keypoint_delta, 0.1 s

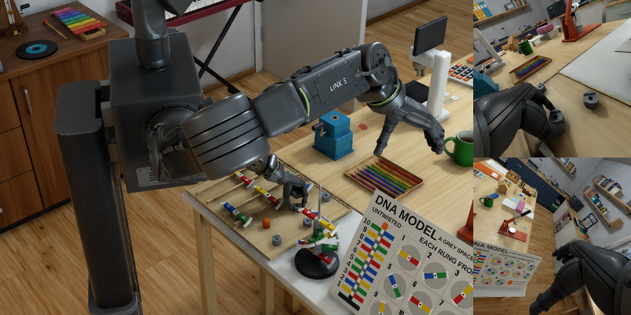R 272 659 937, 0 100 0, 98 0 18, 81, tips 13 -10 103, 18 89 104, 3 89 105, -11 90 102, -24 88 86. L 134 1240 1479, 12 95 -30, -93 0 -37, 15, tips 13 -19 105, 13 -57 106, 6 -37 62, -8 -34 56, -18 -33 50. Base. Camera 1266, -2 58 81, 100 4 0

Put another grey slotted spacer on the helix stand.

R500500500 L499502500515501506487501495t500497500i501505500m500500500r500500499l500500499 B500500500
